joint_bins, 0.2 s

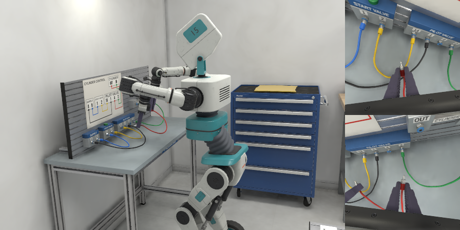R joints 107 37 -95 100 -85 84 -106, 506 -137 156, 21 7 -98, -17 -98 -10, 13. L joints 108 26 -106 109 -100 68 -65, 491 44 92, 37 -11 -92, 42 -86 28, 13. Torso joints 288. Base. Camera -673 1756 621, 46 -86 -22, -88 -46 -4

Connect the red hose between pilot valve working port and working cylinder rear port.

127 134 132 111 133 129 88 0 121 108 129 101 129 112 104 0 128 128 128 128
